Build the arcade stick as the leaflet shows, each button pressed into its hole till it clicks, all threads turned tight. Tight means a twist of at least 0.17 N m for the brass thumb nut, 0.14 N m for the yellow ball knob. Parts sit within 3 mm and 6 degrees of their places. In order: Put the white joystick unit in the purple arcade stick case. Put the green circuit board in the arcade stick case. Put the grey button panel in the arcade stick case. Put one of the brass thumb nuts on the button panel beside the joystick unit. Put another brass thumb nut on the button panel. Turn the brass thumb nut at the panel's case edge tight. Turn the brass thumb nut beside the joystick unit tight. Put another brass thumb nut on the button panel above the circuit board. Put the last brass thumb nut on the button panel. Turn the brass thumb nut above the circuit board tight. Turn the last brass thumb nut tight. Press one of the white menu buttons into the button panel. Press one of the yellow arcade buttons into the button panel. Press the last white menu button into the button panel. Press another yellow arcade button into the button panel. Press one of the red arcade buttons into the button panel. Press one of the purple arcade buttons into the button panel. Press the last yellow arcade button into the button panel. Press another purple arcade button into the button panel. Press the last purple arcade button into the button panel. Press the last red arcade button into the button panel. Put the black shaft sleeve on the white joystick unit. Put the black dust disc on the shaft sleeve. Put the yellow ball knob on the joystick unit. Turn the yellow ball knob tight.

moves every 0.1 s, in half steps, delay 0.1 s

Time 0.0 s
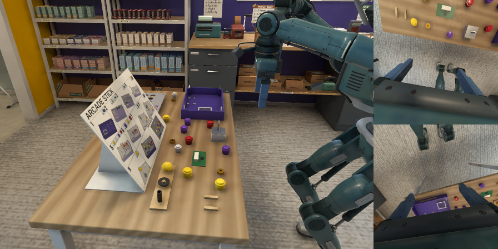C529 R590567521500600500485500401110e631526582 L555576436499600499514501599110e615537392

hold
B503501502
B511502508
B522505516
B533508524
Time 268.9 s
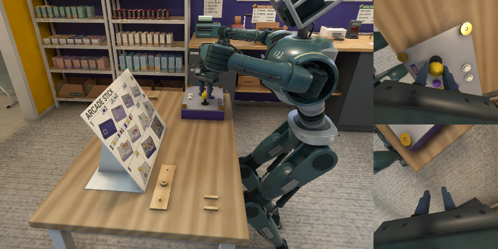C529 R550613621500600500412500547029e619570648 L521617535499600499440500580033e525553461

L498502499500608500500
L500502500500608500500
L500502500500608500500
L500502500500608500500
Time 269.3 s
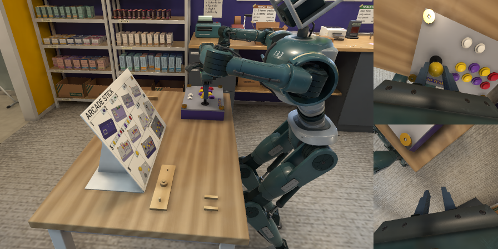C529 R550613621500600500412500547029e619570648 L521617535499600499516501599033e524556460

L500502500500608500500
L497502500500608500500e499508502
L497502500500608500500
L500502500500606500500
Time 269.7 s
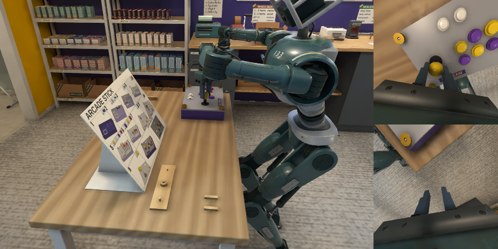C529 R550613621500600500412500547029e619570648 L521617535499600499582501557033e524558460

L500502500500572500500
L500502500499530502500
hold
hold
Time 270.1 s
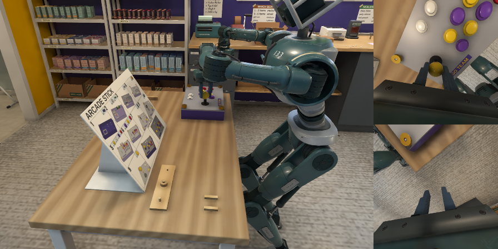C529 R550613621500600500412500547029e619570648 L521617535499600499596501528033e523559460

L497502500500500500510
hold
L500502500
hold
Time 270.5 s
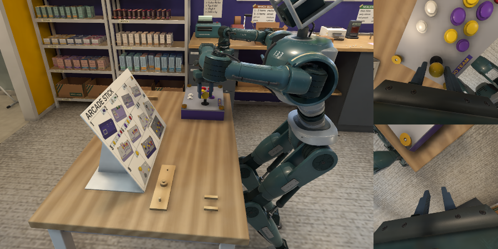C529 R550613621500600500412500547029e619570648 L520617535499600499596501528043e523560460

L502500501500496500500
L500500500500464500500
L500500500500422500500
L500498500500400500500e503484500
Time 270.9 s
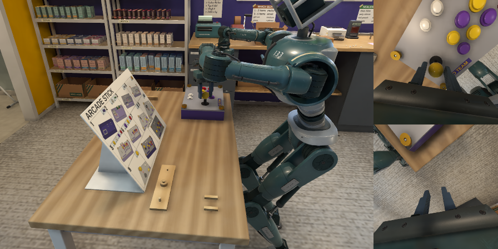C529 R550613621500600500412500547029e619570648 L521617535499600499585501553043e524559460

L500498500500394500500
L500500500500394500500
L500500500500394500500
L500500500500394500500
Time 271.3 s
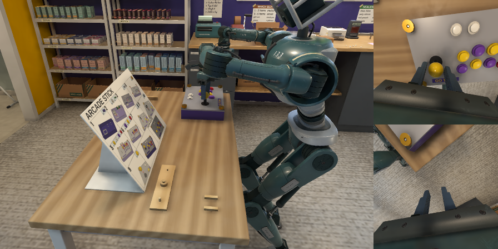C529 R550613621500600500412500547029e619570648 L521617535499600499532501595043e524557460

L500500500502392501500
L500500500502392501500e503484500
L500500500500394500500
L500500500500394500500
